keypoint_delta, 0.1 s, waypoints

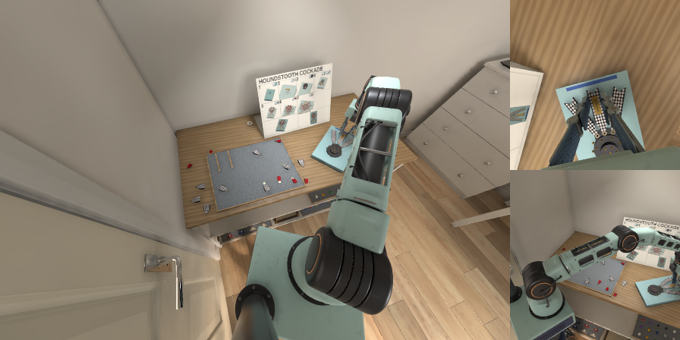R 485 676 643, 7 99 9, 81 0 -58, 25. Base. Camera 730, 0 86 52, 100 0 0

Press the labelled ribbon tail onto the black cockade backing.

R500509500520501485480501514 B500499500
